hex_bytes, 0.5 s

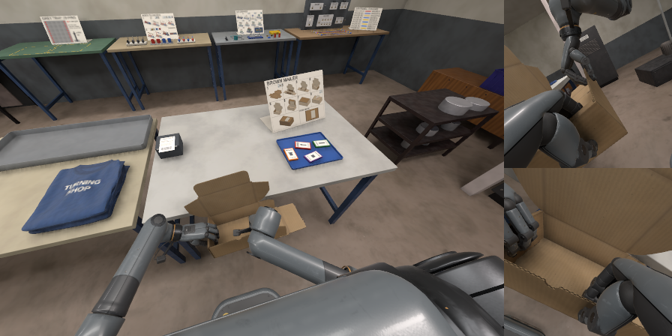R 11 682 235, 0 94 -33, -13 33 93, 0, tips 16 36 122, 24 48 123, 6 51 124, -13 53 120. L -168 731 228, 44 90 -6, -86 40 -31, 11, tips 17 -37 121, 25 -63 124, 6 -65 124, -15 -68 121. Base. Head -14 49. Camera 1459, 0 75 66, 100 0 0

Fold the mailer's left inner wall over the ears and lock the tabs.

8406D45317EA7907ECFFF8008008008008008008008008008008008008C86843ED66A65C872FFF81678E7B97FD85E7E180083A7EE80482C7F9800800800800800
